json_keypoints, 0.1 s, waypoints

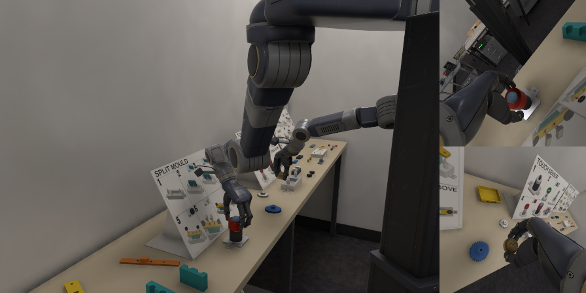R 659 -104 142, 0 0 -100, 100 5 0, 32, tips 15 23 124, 24 69 125, 6 71 125, -10 43 56, -22 42 51. L 452 167 74, 0 0 -100, 91 41 0, 58, tips 15 -10 124, 24 -83 125, 6 -83 125, -10 -42 57, -22 -41 52. Base. Camera -525 510 580, 93 -28 -23, -28 -96 0
{"right": {"points": [659.0, -104.7, 261.8, 633.2, -105.6, 141.8, 684.9, -103.0, 141.9], "thumb": [15.0, 22.9, 124.0], "index": [23.8, 69.0, 125.5], "middle": [5.5, 70.5, 125.2], "ring": [-10.2, 43.0, 55.5], "little": [-22.0, 42.1, 50.6]}, "left": {"points": [451.8, 167.1, 194.3, 487.5, 183.2, 74.4, 416.3, 150.8, 74.3], "thumb": [15.0, -9.9, 124.2], "index": [24.1, -83.1, 125.5], "middle": [6.2, -83.1, 125.4], "ring": [-9.8, -42.1, 56.9], "little": [-22.1, -41.3, 51.9]}, "base": [0.0, 0.0, 0.000]}

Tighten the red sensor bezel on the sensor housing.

{"right": {"points": [658.6, -104.5, 262.1, 639.7, -105.2, 142.1, 677.7, -103.2, 142.1], "thumb": [15.9, 38.8, 120.0], "index": [22.6, 59.3, 123.1], "middle": [6.4, 62.7, 123.0], "ring": [-10.6, 42.5, 56.0], "little": [-21.5, 41.7, 51.0]}, "left": {"points": [451.4, 166.9, 194.3, 488.1, 184.1, 74.3, 415.2, 149.5, 74.3], "thumb": [15.1, -8.5, 124.2], "index": [23.9, -84.4, 125.4], "middle": [6.2, -84.7, 125.4], "ring": [-9.8, -41.1, 62.9], "little": [-21.9, -39.9, 54.5]}, "base": [0.2, -0.1, 0.000]}
